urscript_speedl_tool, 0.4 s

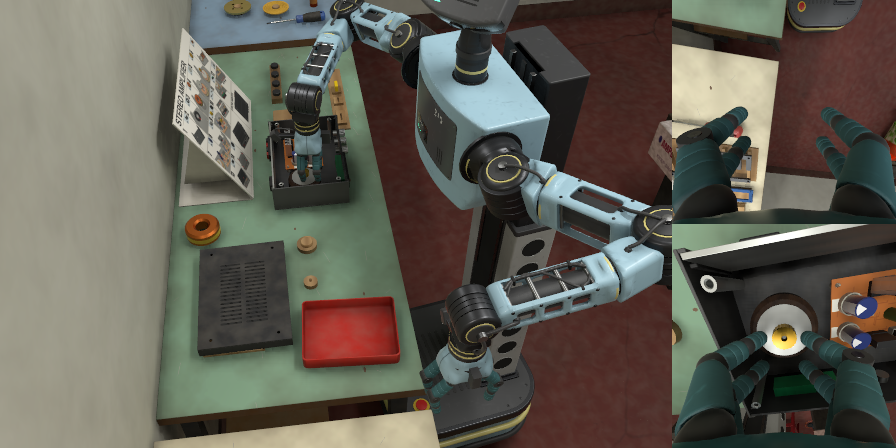R -108 1137 1258, 0 100 0, 4 0 100, 34, tips 19 -25 131, 19 25 131, -19 25 131, -19 -25 131. L 167 1029 572, 0 100 0, 97 0 25, 76, tips 19 46 131, 19 -46 131, -19 -46 131, -19 46 132. Base. Camera 2030, -3 73 68, 100 4 0

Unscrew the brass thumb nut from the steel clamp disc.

speedl(in_tool([0.001, 0.002, 0.008, 0.00, 0.00, -0.04]), a=5) # right
rq_move(205) # right
set_thumb([0.000, 0.017, 0.000]) # right
set_index([0.000, -0.016, 0.000]) # right
set_middle([0.000, -0.014, 0.001]) # right
set_ring([0.000, 0.016, 0.000]) # right
speedl(in_tool([0.000, 0.000, 0.000, 0.00, 0.00, 0.00]), a=5) # left
rq_move(83) # left
set_thumb([0.000, 0.000, 0.000]) # left
set_index([0.000, 0.000, 0.000]) # left
set_middle([0.000, 0.000, 0.000]) # left
set_ring([0.000, 0.000, 0.000]) # left
set_base([0.000, 0.000, 0.000])
